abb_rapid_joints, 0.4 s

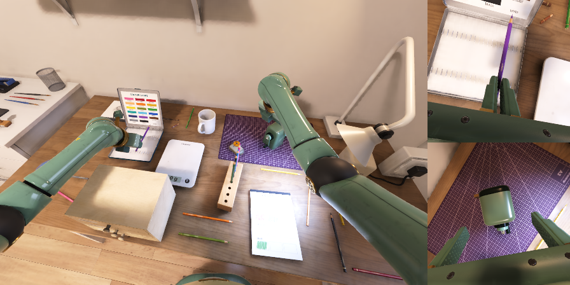R joints 57 3 -21 57 38 -118 107, 641 -243 143, 21 -31 -93, -82 -57 0, 104. L joints 40 38 -39 81 60 -72 37, 597 316 69, 49 -7 -87, -14 -99 0, 6. Torso joints 344. Base. Head 0 50. Camera 141 0 625, 64 0 -77, 0 -100 0
T_ROB_R: MoveAbsJ [56.9,3.3,-21.3,56.7,37.7,-118.3,107.4], vmax, fine, tool0;
T_ROB_R: g_MoveTo 104.3;
T_ROB_L: MoveAbsJ [39.8,38.4,-38.8,80.8,60.0,-71.7,37.0], vmax, fine, tool0;
T_ROB_L: g_MoveTo 6.4;
Set_torso [343.5];
Set_base [0.0,0.0,0.0];
Set_head [0.1,50.0];

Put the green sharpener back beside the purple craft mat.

T_ROB_R: MoveAbsJ [57.0,3.3,-21.3,56.6,37.6,-118.2,107.4], vmax, fine, tool0;
T_ROB_L: MoveAbsJ [39.1,37.3,-39.2,78.8,57.9,-69.5,36.5], vmax, fine, tool0;
T_ROB_L: g_MoveTo 0.0;
Set_base [0.2,0.1,0.0];
